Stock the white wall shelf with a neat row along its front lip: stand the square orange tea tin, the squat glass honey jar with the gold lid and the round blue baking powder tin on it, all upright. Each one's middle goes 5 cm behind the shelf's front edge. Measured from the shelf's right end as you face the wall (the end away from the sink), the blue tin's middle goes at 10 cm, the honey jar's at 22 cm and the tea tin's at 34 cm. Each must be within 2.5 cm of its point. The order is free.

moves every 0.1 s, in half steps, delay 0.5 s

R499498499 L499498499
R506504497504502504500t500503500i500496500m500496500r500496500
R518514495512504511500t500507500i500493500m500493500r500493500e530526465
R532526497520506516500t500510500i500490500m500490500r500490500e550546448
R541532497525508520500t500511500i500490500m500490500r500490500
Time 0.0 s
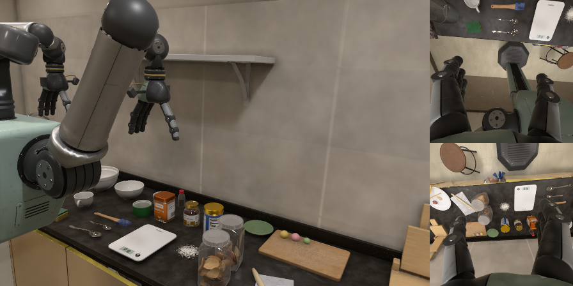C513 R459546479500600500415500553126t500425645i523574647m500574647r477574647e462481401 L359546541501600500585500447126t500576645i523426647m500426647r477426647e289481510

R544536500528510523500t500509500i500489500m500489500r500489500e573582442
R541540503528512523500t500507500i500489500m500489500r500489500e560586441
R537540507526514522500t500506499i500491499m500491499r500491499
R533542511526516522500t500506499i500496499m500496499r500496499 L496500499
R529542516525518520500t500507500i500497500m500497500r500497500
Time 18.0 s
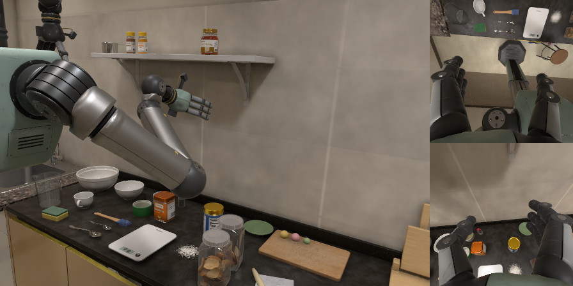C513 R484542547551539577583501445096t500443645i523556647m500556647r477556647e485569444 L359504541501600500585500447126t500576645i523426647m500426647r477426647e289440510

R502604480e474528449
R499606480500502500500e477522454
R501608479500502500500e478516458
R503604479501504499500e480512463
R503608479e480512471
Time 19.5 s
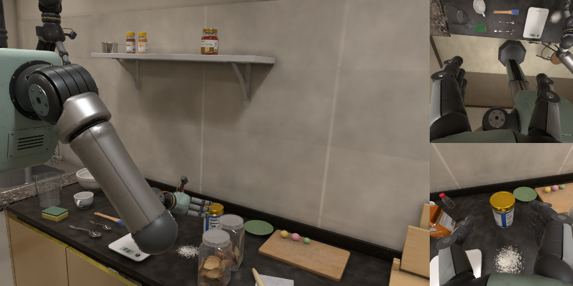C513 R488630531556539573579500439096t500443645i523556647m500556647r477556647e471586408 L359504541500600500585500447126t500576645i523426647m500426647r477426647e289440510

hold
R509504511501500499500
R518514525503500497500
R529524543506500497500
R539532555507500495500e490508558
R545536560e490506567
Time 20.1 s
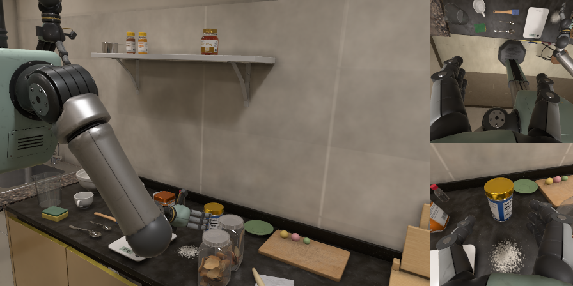C513 R488638530556539573579501438096t500443645i523556647m500556647r477556647e468588408 L359504541500600500585500447126t500576645i523426647m500426647r477426647e289440510

R545536560e490504567
R536528547e491502557
R528520534t500504500r500498500
R519514523t500507500i500496500m500496500r500495500
R512508516t500510500i500493500m500493500r500491500
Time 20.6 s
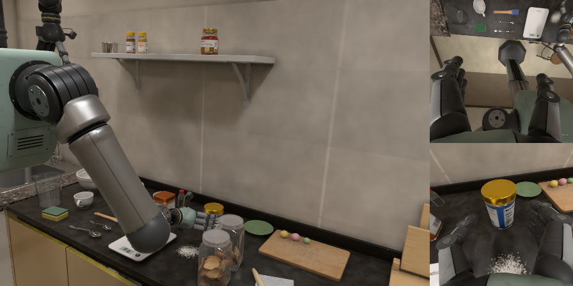C513 R494644539558535574579500438096t500443645i523556647m500556647r477556647e466590417 L359504541500600500585500447126t500576645i523426647m500426647r477426647e289440510

R507504507t500510500i500490500m500490500r500489500
Rt500508500i500489500m500489500r500488500
Ri500489500m500489500r500488500
Rt500492500i500490500m500489500r500499500
Rt500504501i500498500m500498500r500496500
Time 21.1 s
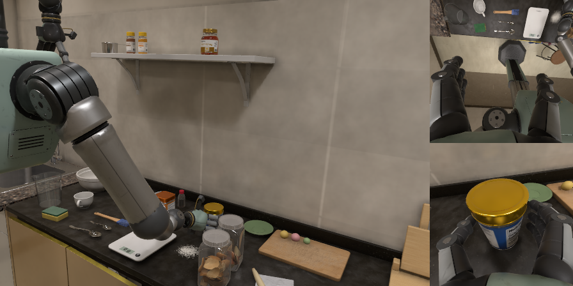C513 R504651551558534574579500438094t500444645i523556647m500556647r477555647e463591431 L359504541500600500585500447126t500576645i523426647m500426647r477426647e289440510

Rt500517499i500496499m500496499r500492499
Rt500528497i500492499m500491499r500486499
Rt500525497i500491499m500489499
Rt500528495i500484497m500482497r500479497
Ri500483497m500481497r500478497
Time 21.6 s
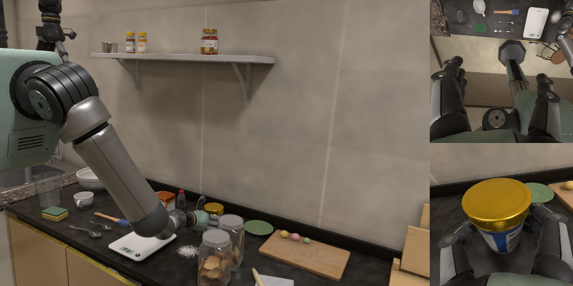C513 R505652553558535574579500438073t500452645i523542647m500543647r477543647e463591433 L359504541501600500585500447126t500576645i523426647m500426647r477426647e289440510

hold
Ri500485498
R499490499
R499474499
R499446499
R496418496e534482472
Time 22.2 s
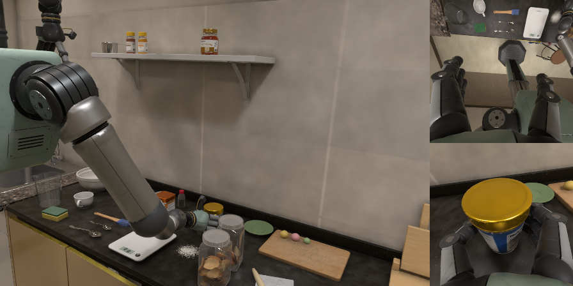C513 R505652553558535574579500438069t500454645i523539646m500541647r477542647e463591433 L359504541500600500585500447126t500576645i523426647m500426647r477426647e289440510

R493402490e541478467
R490398488e535480467
R490410488e529482475
R494432492
R497456494
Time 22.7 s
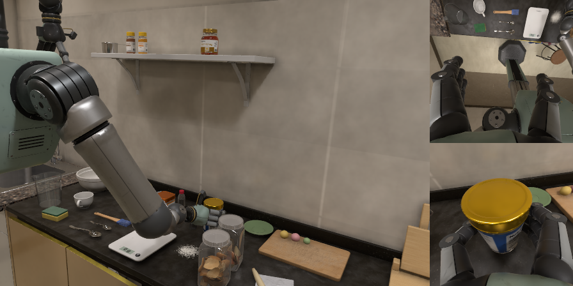C513 R505645552558535574579500438069t500454645i523539646m500541647r477541647e465590430 L359504541500600500585500447126t500576645i523426647m500426647r477426647e289440510

hold
hold
hold
hold
hold
